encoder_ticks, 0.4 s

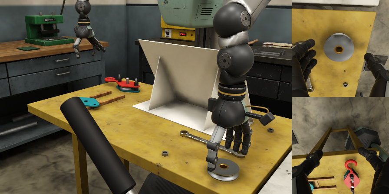R joints 110 55 -121 116 -72 4 -50, 461 -297 1003, 0 0 -100, -94 -33 0, 72, tips 0 -46 145, 23 103 129, 0 44 147, -23 102 129. L joints 98 77 -127 64 -64 14 -81, 413 692 914, 0 0 -100, 95 32 0, 100, tips 0 60 145, 23 -58 147, 0 -58 147, -23 -58 147. Torso joints 824. Base. Camera 864 1139 1263, -44 -84 -32, -89 46 0
3301,2673,668,3373,1231,2089,1475,72,0,-46,145,23,103,129,0,44,147,-23,102,129,3165,2921,602,2774,1319,2209,1122,100,0,60,145,23,-58,147,0,-58,147,-23,-58,147,824,0,0,2048

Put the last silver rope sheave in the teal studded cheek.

3300,2672,668,3372,1231,2089,1475,72,0,-46,145,23,102,129,0,44,147,-23,103,130,3167,2923,604,2781,1318,2204,1126,101,0,59,145,23,-57,147,0,-59,147,-23,-59,147,824,0,0,2048
